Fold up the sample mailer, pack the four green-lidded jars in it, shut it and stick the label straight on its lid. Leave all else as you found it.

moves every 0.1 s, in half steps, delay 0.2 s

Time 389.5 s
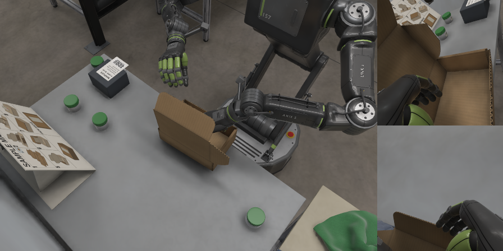C559 R489687406517554418470423443048t515515624i521578626m504579625r488579622l472581609e477706530 L515726387498599510600502504068t515494624i521411625m504411625r487411622l473408608e618682366

R504498500502498500500t500499500i500502500m500501500r500502500l500502500 L557490466525478509500t500498500m500503500r500504500l499504500
R508510501512494503500 L557490468525476509500t500495500i500503500r500504500
R510522501525488507500t500497500i500503500m500503500r500503500l500503500 L555492468527476507500t500487499i500507500m500504500r500505500l500504500
R512528501531484509500 L553492468525476507500t500499500i500501500m500501500
R512530503533482507500t500496500i500503500m500503500r500503500l500503500e465420492 L549490465523476510500t500492499i500506500m500504500r500503500
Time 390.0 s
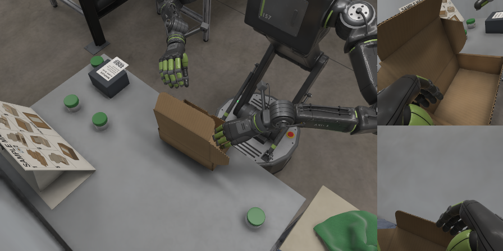C559 R490689405519560422473427437050t515514624i521580626m504579625r488580622l472582609e473699529 L530723379486594531596506527055t515487624i521417625m504415625r487416622l472415609e639683368

R513530505531482507500m500502500e472430487 L534486460523476512500t500506500i500499500m500503500l500501500
R512528503531484509500t500497500i500503500m500503500r500503500l500503500 L519484456522476514500t500504500i500501500m500504500l500501500
R514530501531484509500 L511484453520476516500i500499500r500501500
R514530501531482509500t500497500i500503500m500503500r500503500l500503500 L509484451520476516500t500501500l500501500
R512536497529480511500 L509482451520474514500r500501500
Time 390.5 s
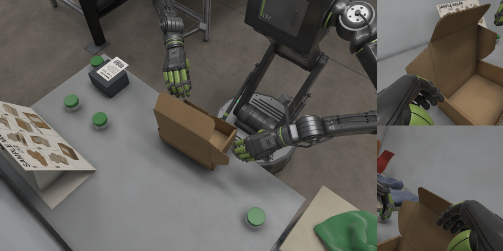C559 R493698406523581447490448415059t515510624i521584626m504584625r488584622l472587609e467683524 L538720368467582546587507550049t515485624i521421625m504420625r487420622l473418609e652683371

R509544491526480513500t500497500i500503500m500503500r500503500l500502500 L507482451518474514500e515494505
R506552485522478516500 L499486448518478514500
R504558481520478518500t500497500i500502500m500503500r500502500l501501500 L484492443516484514500
R504562481520476520500 L463500436511490513500
R502560482520476520500t500498500i500502500m500502500r500502500l500502499 L446506427509494511500
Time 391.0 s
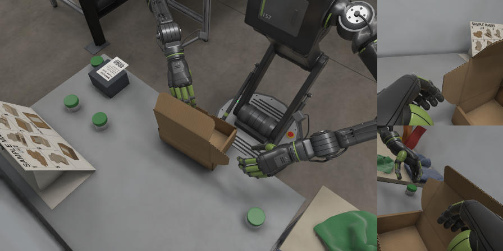C559 R496711404520594473512471405066t515506624i521587626m504587625r488588622l472590609e466681512 L538715354445568550572508569049t515485624i521421625m504421625r487420622l473418609e653684372

R502558482520476520500i500502500 L438508424507496509500
R504560481518478520500t500498500i500502500m500502500r500502500l500502499 L440508428505496510500
R505566485516482516500 L461504458503498508500
R503574490511484513500e516516458 L487500489
R504586496505490508500e515526474
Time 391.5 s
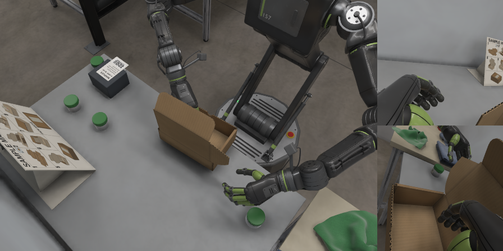C559 R496730399505600495536494407071t515504624i521590626m504590625r487590622l473589609e469684496 L523717334437557552568509573049t515485624i521421625m504421625r487420622l473419609e632693370

R502592500
R500572504
R500542502
R500528502
R501532506
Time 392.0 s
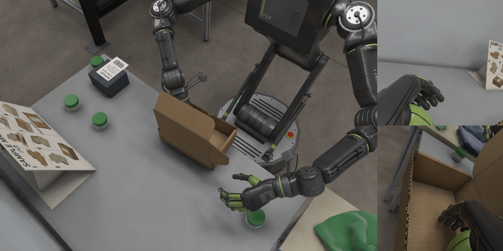C559 R496751398501600499542499409072t515503624i521590626m504590625r487591622l473589609e473691492 L522717333436557552568509573049t515485624i521421625m504421625r487421622l473419609e632693370

R499534506i500501500
R499534508504500500500t501502501m499504501
Rm499505501
Rt501503501m499506501
Ri500503500
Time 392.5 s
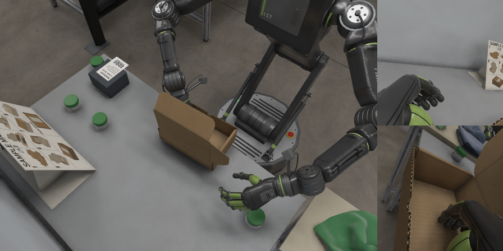C559 R496751397500600498542498409072t515501624i521589626m504588625r487591622l473589609e473692492 L522717334436557552568510573049t515485624i521421625m504421625r487421622l473419609e631693370

Rt501504501m499507502
hold
Ri499504499m500507501 L498498498
Rt500505500m500508501
hold
Ri500499501m499509502
R499534510t500506501i501498501m499510502
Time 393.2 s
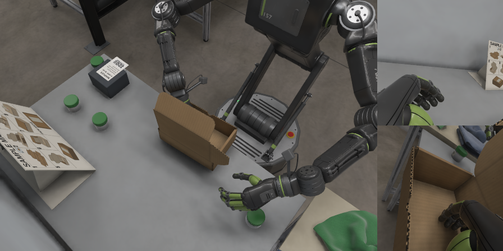C559 R496751397500600498542499409075t515501624i520593625m504588624r487591622l473589609e473692491 L522717333436557552568510573049t515485624i521421625m504421625r487421622l473419609e631693370

L489500507
Rt500507501m499511502l499504499 L468500521
Ri500497500 L453500535e483492496
L456498541
Rt500508501m498512502 L476498541500502498500
Rm498512502 L507498544
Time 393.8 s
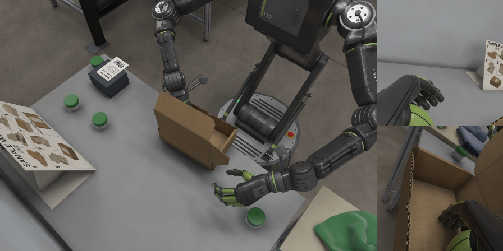C559 R496751397500600498542498409074t515501624i521591625m504589625r487591622l473592608e473692492 L515717339436557552568510573049t515485624i521421625m504421625r487421622l473419609e628692369

L529502547
Rm498513502 L533508551
Rt500508500i500501500 L524512554i500501500m500501500r500501500l500501500
L506510556
Rm498513502 L486504554t500499500r500503500l500503500
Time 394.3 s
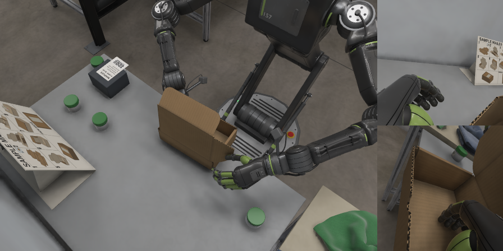C559 R496751397500600498542498409072t515502625i521590625m504589625r487591622l473592608e473692492 L520717352437558552568509572046t515482624i521421625m504421625r487421622l473419609e639690370

Rm498514502 L465492546t501493500i500504500m500502500
L449484535t502483497i500509499m500504499r500505500l500505500
L440478524t503471492i500517497m500509498r500504500e453492491
Rm498514501 L443482512t504471490i500517496m500510498r500505500l499505500e453494493
L456494499t505472488i500518495m500509498e461500496
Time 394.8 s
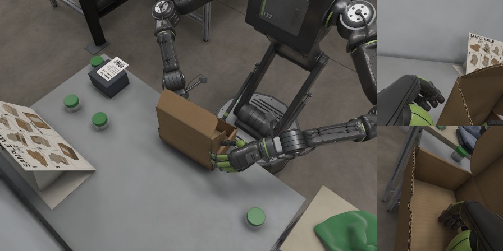C559 R496751397500600498542498409073t515503624i521591625m504590625r487591622l473592608e473692492 L514716364437558552569509572032t514472623i521427625m504425624r487425622l473423609e634688368

L465504490502500502500t504482492e468504499
L467506487t503481491i500517495m500508498r500507500l500507500
L473506491t502484493i499516496m500508499r500508500l500508500
Rm501510501 L482506498t502484492i499517495r500507500
Lt502482492i499519494m500505500r500505500l500505500
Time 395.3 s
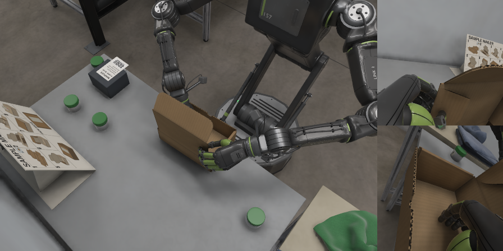C559 R496751397500600497542498409074t515503624i521591625m502594625r487591622l473592608e473692492 L504715363437557553568509572000t516453618i521438623m504438622r487432622l472430609e626689368

Rm502508501 Lt502481491i500520493m500506499r500504500l500504500
Rt499506501m502507502 Lt502480490
Rm502505502 Lt502479489i500521492m501507498r500503500l500503500
hold
Rt499505501m502506501
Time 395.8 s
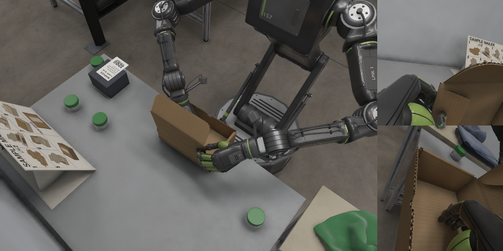C559 R496751396500600497541498409075t515503624i521591625m503595626r487591622l473592608e473692492 L504715362436557552568509573000t516454619i521439624m504441623r487441622l472439609e626689368

Rt500507500i500498500m502501500 Lt502478488m500507496r500501500l500501500
Rt500512500i500495500m501498500 L491506511t501487494i500512496m500504498
Rt500518500i500492501m501496500 L493508513500506498500t500499500i500501500m500501500r500499500l500499500
Rt500516500i500494500 L495508515500508498500t500502500i500498500m500498500r500497500l500497500
Rt500512500i500496500 L498510516500508498500t500504500i500496500m500496500r500495500l500495500
Rt500510500i500497500m501498500 L505508508t500501500i500500499m500499500r500498500l500499500
